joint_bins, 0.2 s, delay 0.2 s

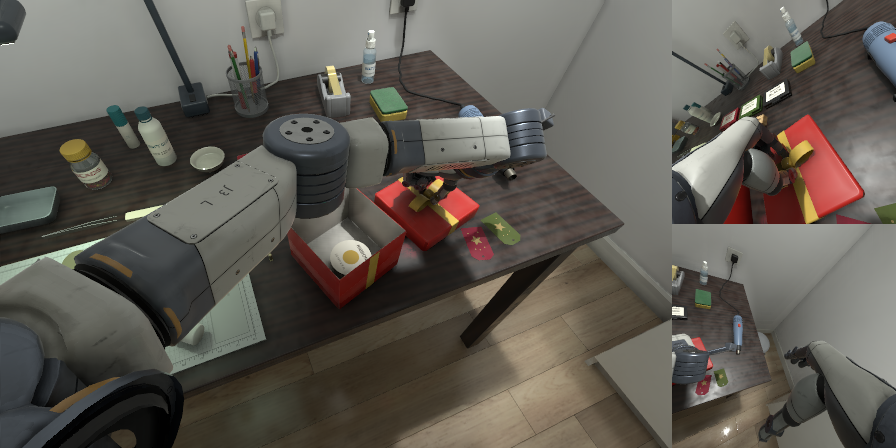R joints 113 41 -69 85 -102 100 -139, 500 -181 381, 0 0 -100, 100 0 0, 96, tips 15 -12 123, 21 106 124, 4 106 125, -13 107 122, -28 104 102. L joints 79 -2 -90 50 47 -98 112, 562 48 47, 0 0 -100, -50 -87 0, 6, tips 15 -30 125, 16 -58 126, 6 -44 74, -10 -40 66, -21 -39 59. Torso joints 479. Camera 108 30 512, 55 24 -80, 40 -91 0

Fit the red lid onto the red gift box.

128 128 128 128 128 128 128 255 128 128 128 128 128 128 128 128 128 128 128 128 128 128 128 130 129 129 130 129 125 127 0 128 125 128 128 130 127 128 128 127 128 128 127 129 128 127 128
